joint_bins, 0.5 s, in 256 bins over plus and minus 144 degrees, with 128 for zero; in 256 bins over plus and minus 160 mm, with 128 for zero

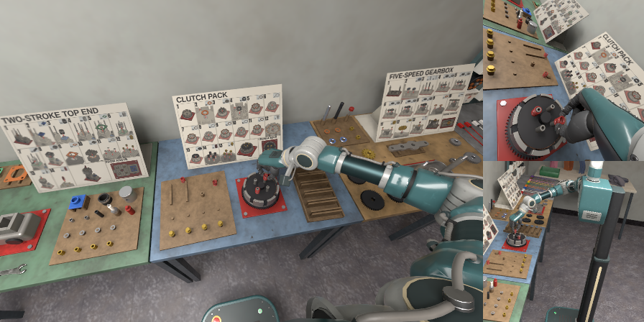R joints 43 61 -68 104 66 -37 -4, 503 -180 905, 3 2 -100, 72 70 3, 4, tips 15 33 125, 16 60 126, 7 44 68, -10 41 61, -21 41 55. Torso joints 812. Base. Head -11 53. Camera 126 -19 1525, 59 -11 -80, -19 -98 0

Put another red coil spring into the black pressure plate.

127 127 128 127 128 129 127 0 128 128 128 128 128 128 128 128 128 128 128 128 128 128 128 128 128 128 128 128 128
